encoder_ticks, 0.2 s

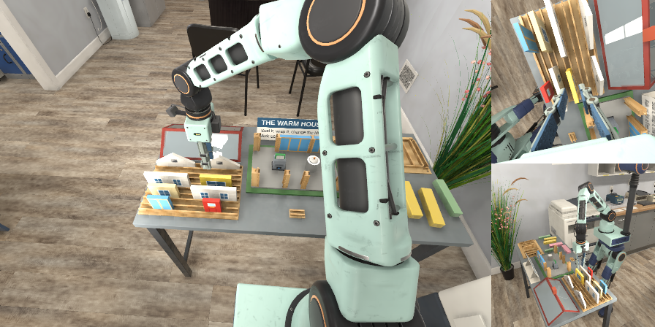R joints -4 42 42 96 -33 55 -31, 459 294 164, 0 0 -100, 100 1 0, 30. Torso joints 404. Base. Camera -5 140 728, 63 5 -78, 7 -100 0
1998,2530,2528,3142,1669,2672,1690,30,404,0,0,2048

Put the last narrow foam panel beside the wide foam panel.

1941,2540,2537,3133,1661,2677,1753,30,405,0,0,2048
